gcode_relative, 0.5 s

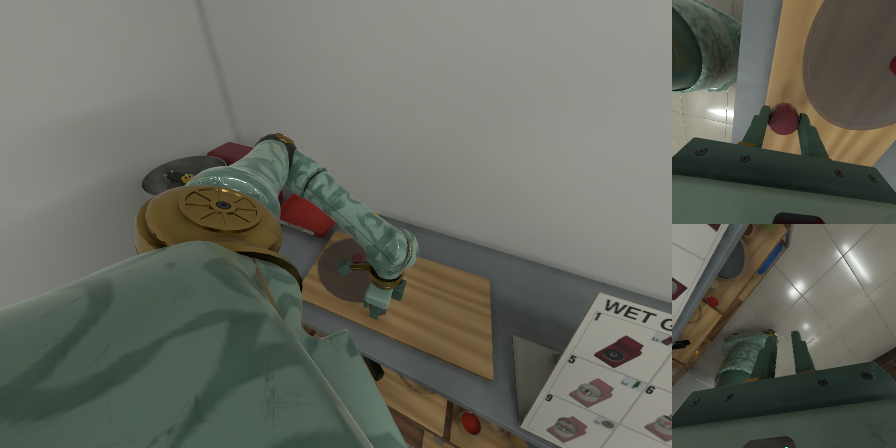R 498 -362 145, 0 0 -100, 10 -100 0, 22. L 320 280 71, 0 0 -100, 76 65 0, 39. Base. Head 64 43. Camera 110 74 599, 32 66 -68, 90 -44 0

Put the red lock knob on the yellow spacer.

T2 G91 G1 X7.5 Y80.5 Z36.0 A0.1 B0.0 C35.8 S29.1
